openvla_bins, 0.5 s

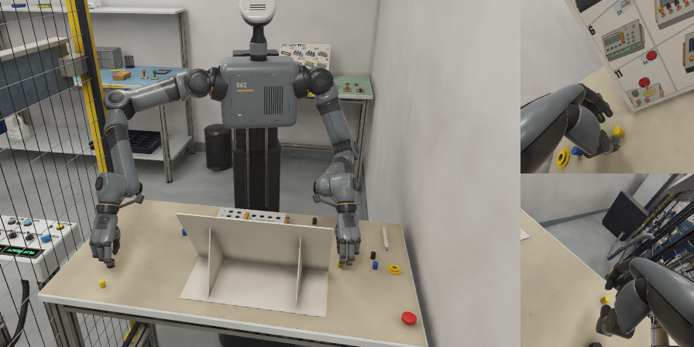R -441 255 1235, 1 89 46, -9 46 -88, 14, tips 17 25 108, 26 67 109, 6 43 75, -13 40 66. L 257 257 1294, 0 89 46, -8 -46 89, 35, tips 17 -21 124, 26 -73 124, 6 -73 125, -13 -40 67. Camera 863, 0 -89 -45

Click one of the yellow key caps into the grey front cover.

108 143 107 127 142 135 38 128 128 128 128 128 128 128 128 128 128 128 128 128 128 128 128 128 128 94 128 128 128 128 128 128 128 128 128 128 128 128
